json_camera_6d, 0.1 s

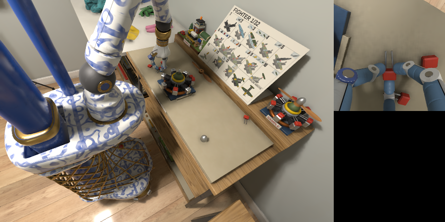R -38 -245 903, -10 60 80, -40 -76 51, 18, tips 0 -16 146, 14 7 146, -17 9 146. Base. Camera 1451, 10 -60 -80
{"arm": {"position": [-0.038, -0.245, 0.903], "rotation": [-0.909, 0.271, -0.316, -0.404, -0.756, 0.515], "gripper": 0.018, "thumb": [0.000, -0.016, 0.146], "index": [0.014, 0.007, 0.146], "middle": [-0.017, 0.009, 0.146]}, "base": [0.000, 0.000, 0.000]}

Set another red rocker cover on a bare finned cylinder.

{"arm": {"position": [-0.037, -0.247, 0.898], "rotation": [-0.905, 0.276, -0.322, -0.412, -0.753, 0.513], "gripper": 0.003, "thumb": [0.000, -0.009, 0.143], "index": [0.005, 0.003, 0.141], "middle": [-0.004, 0.003, 0.141]}, "base": [0.000, 0.000, 0.000]}
